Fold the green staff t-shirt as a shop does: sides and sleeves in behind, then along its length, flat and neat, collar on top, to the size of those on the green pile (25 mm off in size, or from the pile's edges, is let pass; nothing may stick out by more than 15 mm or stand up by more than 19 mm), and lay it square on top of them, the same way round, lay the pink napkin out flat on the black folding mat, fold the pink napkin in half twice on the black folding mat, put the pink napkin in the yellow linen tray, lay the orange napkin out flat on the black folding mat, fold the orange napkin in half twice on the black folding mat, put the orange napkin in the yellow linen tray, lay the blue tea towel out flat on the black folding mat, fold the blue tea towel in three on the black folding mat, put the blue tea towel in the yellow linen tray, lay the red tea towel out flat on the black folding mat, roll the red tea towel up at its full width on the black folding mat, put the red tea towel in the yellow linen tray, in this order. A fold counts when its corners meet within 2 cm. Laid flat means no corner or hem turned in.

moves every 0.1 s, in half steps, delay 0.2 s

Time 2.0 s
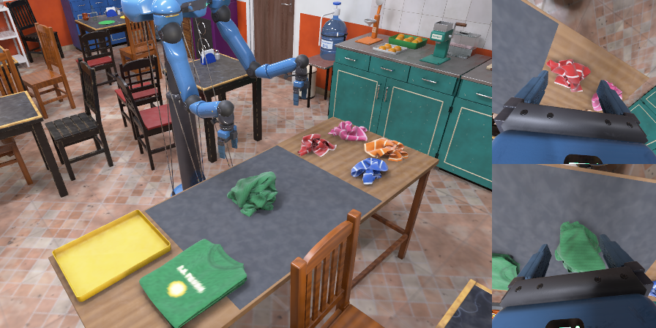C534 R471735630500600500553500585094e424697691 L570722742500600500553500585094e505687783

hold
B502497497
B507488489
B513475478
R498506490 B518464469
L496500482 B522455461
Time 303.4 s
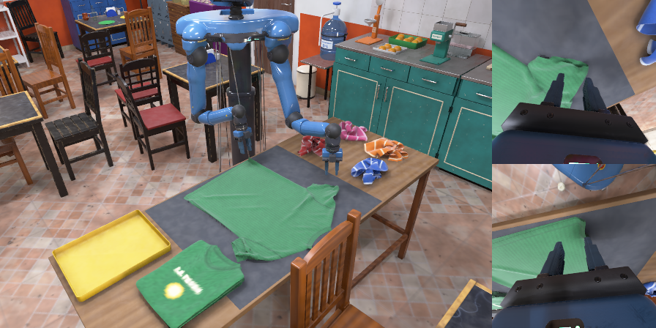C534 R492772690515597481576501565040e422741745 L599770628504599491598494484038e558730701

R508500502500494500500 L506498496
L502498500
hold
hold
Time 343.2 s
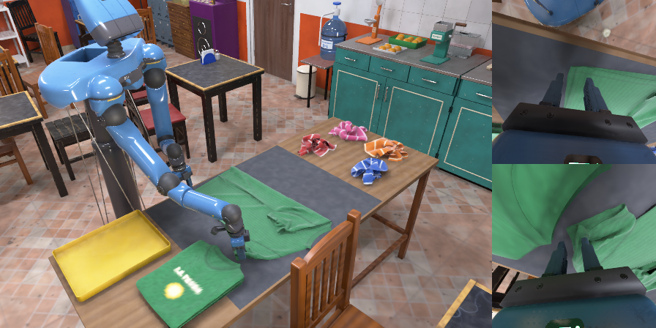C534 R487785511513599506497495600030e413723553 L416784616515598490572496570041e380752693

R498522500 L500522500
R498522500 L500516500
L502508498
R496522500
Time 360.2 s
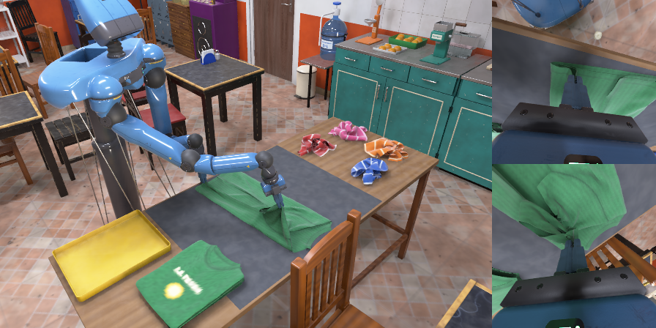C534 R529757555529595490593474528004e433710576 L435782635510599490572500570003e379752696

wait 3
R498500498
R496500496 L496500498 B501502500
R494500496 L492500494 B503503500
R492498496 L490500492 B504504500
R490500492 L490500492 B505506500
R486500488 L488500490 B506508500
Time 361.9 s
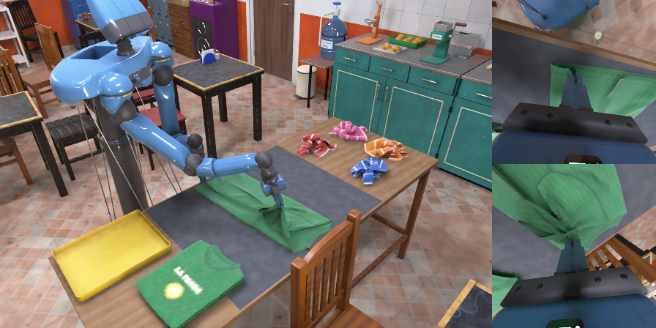C534 R528757555530595490593474528004e435718580 L435782635510599490572500570003e387752703

R476500482 L476500480 B510512500
R476500482 L476498482 B510512500
R478500482 L478498482500498500500 B509511500
R478500482 L478500482 B509511500
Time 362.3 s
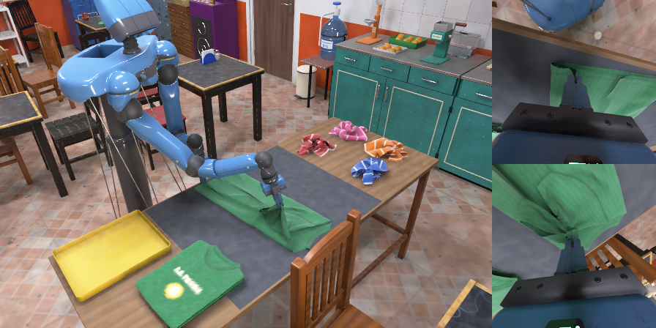C534 R528757555530595490593474528004e437721583 L435782635510599490572500570003e393752707

R480500484 L478500484 B508510500
R482500486 L482500486 B507509499
R484498488 L484500488 B506508499
R484498490 L486498488 B506507500
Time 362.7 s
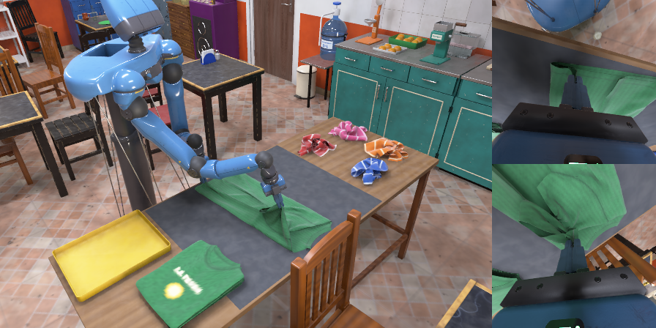C534 R529757555530595490593474528004e439724585 L435782635510599490571500570003e399752709

R488500492 L488498492 B505506500
R492500494 L492500494 B504504500
R494498496 L494500496 B502503500
hold
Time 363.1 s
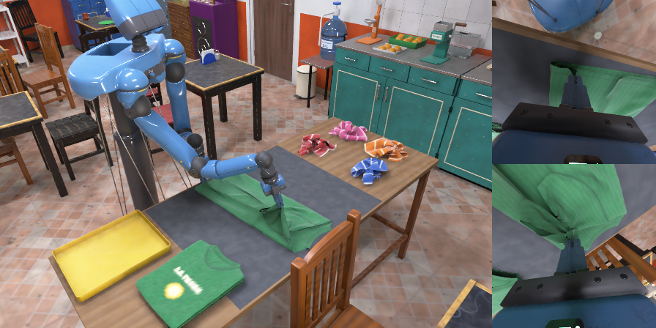C534 R529757555529595490593474528004e440726587 L435782636510599490571500570003e402752711

hold
hold
R500500498
L500500500
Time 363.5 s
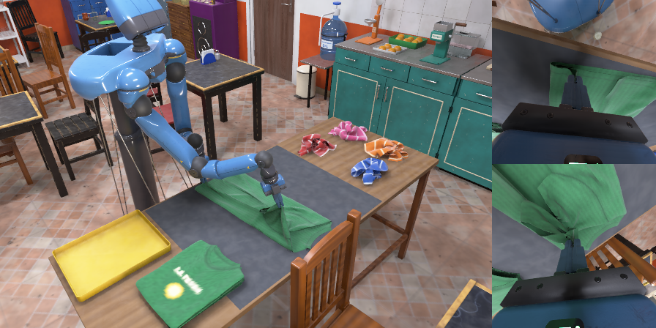C534 R528757555530595490593474527004e440726587 L435782636510599490571500570003e403752711

hold
hold
hold
hold
hold
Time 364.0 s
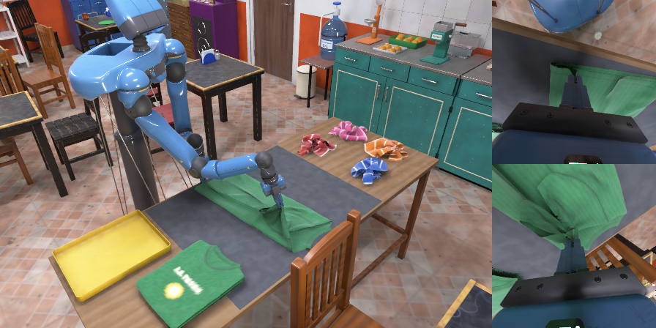C534 R528757555529595490593474527004e440726587 L435782636510599490571500570003e403752711

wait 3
R504504504502506502500 L500500500498500502500
R508510510504512502500 L500502502496500504500
R518518516504514502500 L502504502496500506500
R526526520502514504500 L504506502496500506500
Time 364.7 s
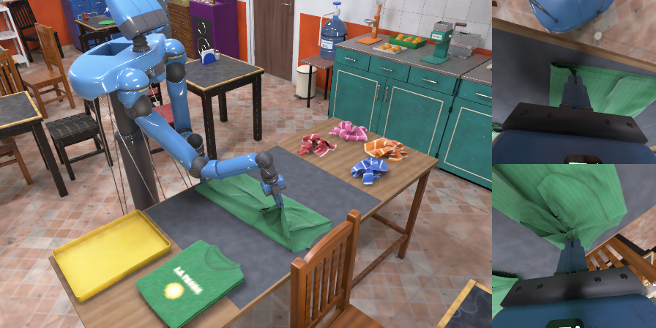C534 R529758555529595490593475526004e440726587 L435782636509599490571501570003e403752711

R530530524502514504500 L506506502496500506500
R528530524504514502500 L506506504494500504500
R524532522504514502500 L506506504494500504500
R522532518504514502500 L504508504496500506500
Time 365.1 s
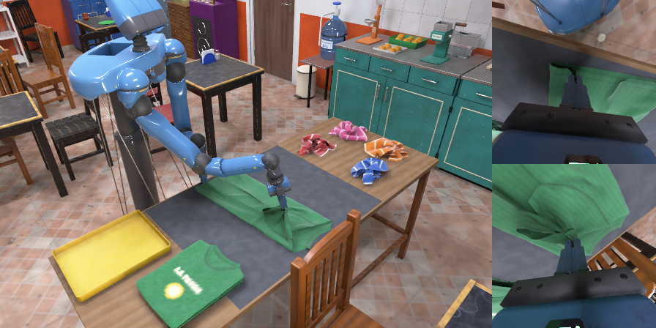C534 R534763560525596489596477515004e444722589 L436783636505599487571506570003e403752713

R516534516504512502500 L502508502496500506500
R512536514502508500500 L502508502496500504500
R510542514502508500500 L502508502496500506500
R510542512502508500500 L502508502496500506500
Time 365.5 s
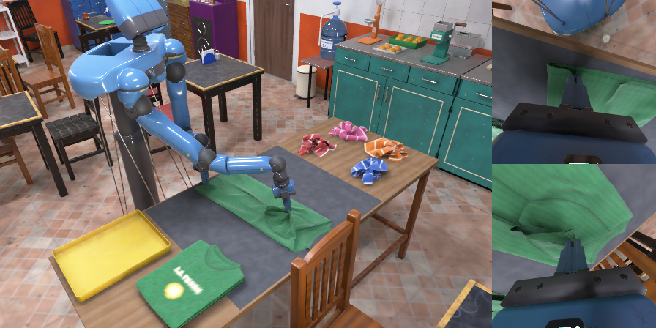C534 R539771564522597490598478504004e449718590 L437785637501599483571511570003e402752714

R508540510502508500500 L502506502496500504500
R506536508502508500500 L502506502494500504500
R506526506502506500500 L500504500494500506500
R504518504502506500500 L498502500496500506500
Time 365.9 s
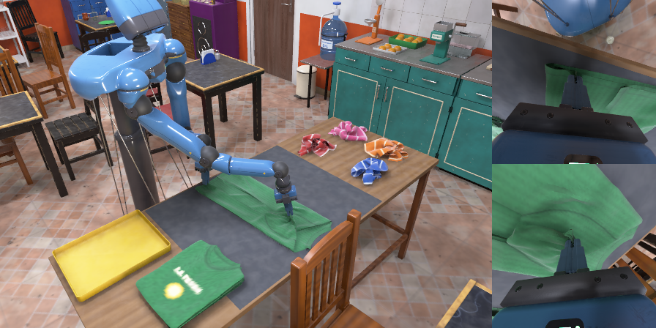C534 R541780567521597490598479498004e451715591 L438786637497598480571516569003e401752715

R504508502
hold
hold
hold
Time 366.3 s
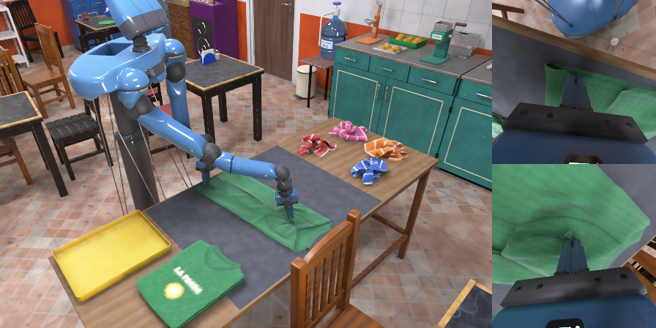C534 R542785567520597490598479493004e454711591 L438787637494597477570521568003e401752716

hold
L500500500
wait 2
R502498498500500496500
R504496498500500494500
R506494498500498494500
R508492498498498494500
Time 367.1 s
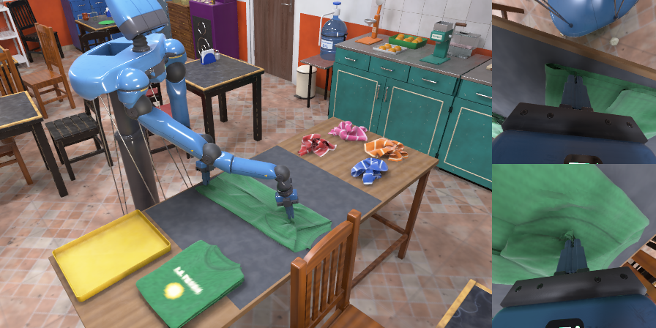C534 R542784567522597490597478493004e453712591 L438787637494597477570521568003e401752716

R506494498498498494500
R504496498500498494500
R504504498500498494500
R504508498498498492500
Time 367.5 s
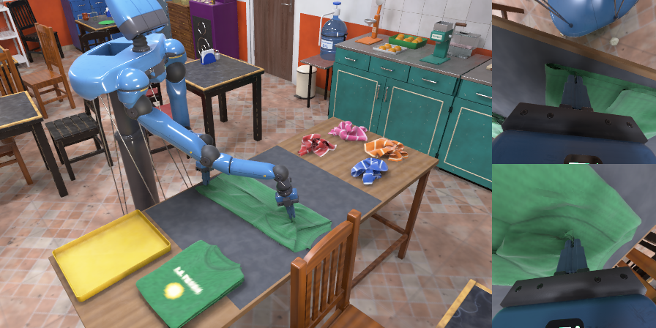C534 R544783567526596490596473495004e452714591 L438787637494597477570521568003e401752716

R504510498498498492500
R504508498498498494504 L500500500500500500514
R504504500500498494500 L502500502502500496506
R504500500500498494508 L502500502506500492510
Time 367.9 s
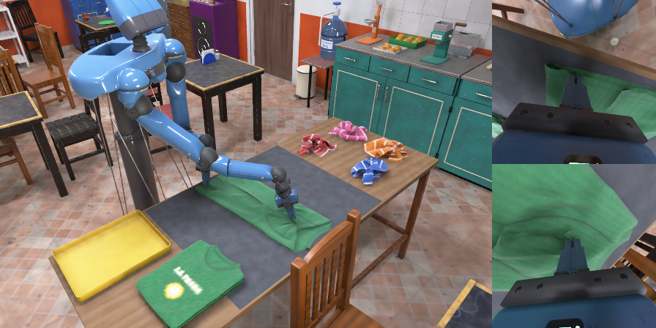C534 R544785566531594490595468497004e450717592 L438787637494597477570521568003e401752716

R504498500 L504500504508500492500
R506496502498498496506 L506500506508500492515
R508496502498498494500 L506500506508500490500
R508498504 L504500506508500490500
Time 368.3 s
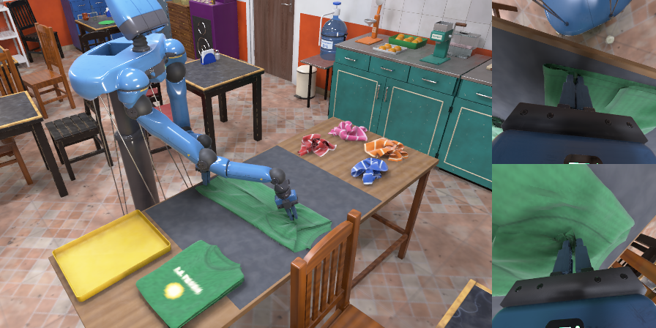C534 R545785566535593490594465498012e449718592 L438787638498598481571515569007e401752716

R510498504500498496500 L506500506
R514498504498498494500 L508500508
R516498504498498494500 L508500508
R516498506498496494500 L508500510
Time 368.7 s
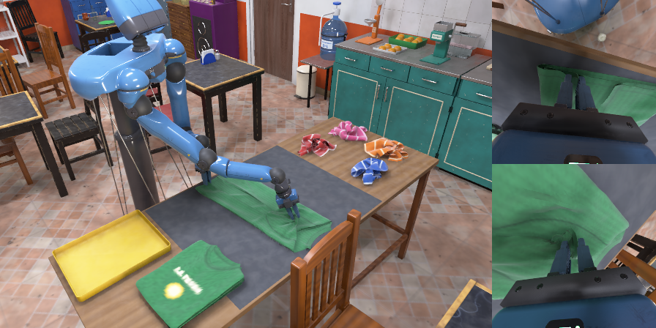C534 R548785567538592490592462500018e449719592 L440787639504599486571507570018e401752715

R514498504498496494500 L510500510
R512496502498498494500 L510498510
R506492502498498496500 L508492508500500496500
R502488502498500498506 L510486506498500490506
